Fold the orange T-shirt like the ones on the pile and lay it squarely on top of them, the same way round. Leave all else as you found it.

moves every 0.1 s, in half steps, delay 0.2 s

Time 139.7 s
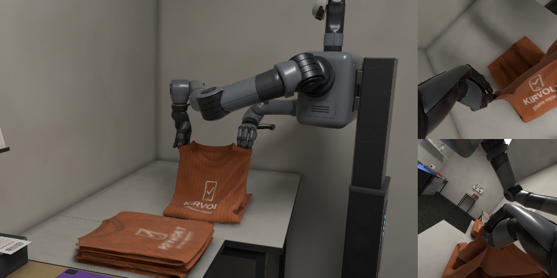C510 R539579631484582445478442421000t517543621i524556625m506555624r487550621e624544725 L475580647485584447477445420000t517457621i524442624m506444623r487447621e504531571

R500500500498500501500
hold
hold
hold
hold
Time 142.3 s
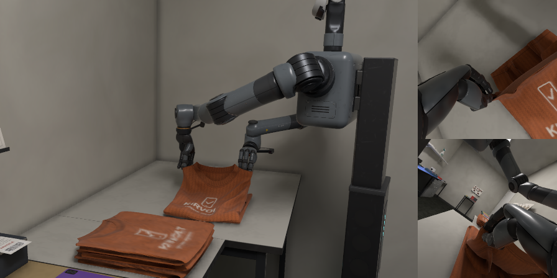C510 R542605649483577439479437426000t517543621i524556625m506555624r487550621e633554718 L479605666484582445477443421000t517457621i524442624m506444623r487447621e512537593

hold
R500500500
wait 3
R500498500
Re500504503 L500498500e495500496
Re501508504 Le494506495
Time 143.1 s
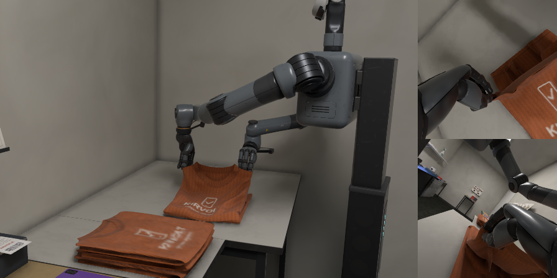C510 R542605649483578439479437426000t517543621i524556625m506555624r487550621e633553718 L479605666484582445477443421000t517457621i524442624m506444623r487447621e512537593

Re503514508 Le492514493
Re503516510 Le492518493
R500498500e503520510 Le492522493
R498498501e503522510 Le491524494
Re503524510 Le491526494
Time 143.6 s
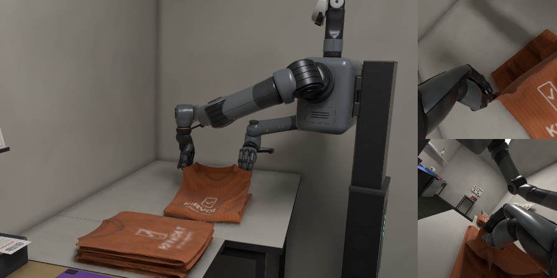C510 R542605649483578439479437425000t517543621i524556625m506555624r487550621e634557720 L479605666484582446477443421000t517457621i524442624m506444623r487447621e510541592

Re503524510 Le491526494
Re503522510 Le492524496
Re502520509 Le493522498
R500500500e500518507 Le496520498
Re499516506 L500500500e496516498
